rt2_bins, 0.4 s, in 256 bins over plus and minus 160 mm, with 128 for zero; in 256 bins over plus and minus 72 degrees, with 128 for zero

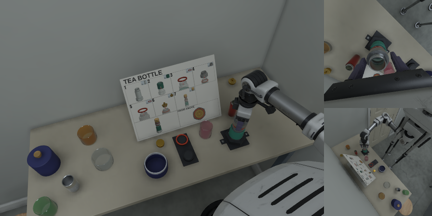R 610 -324 141, 0 0 -100, -73 69 0, 69. Base. Camera 199 126 951, 59 -18 -79, -36 -93 -6

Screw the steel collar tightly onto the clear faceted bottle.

0 128 128 128 128 128 211 94 128 128 128
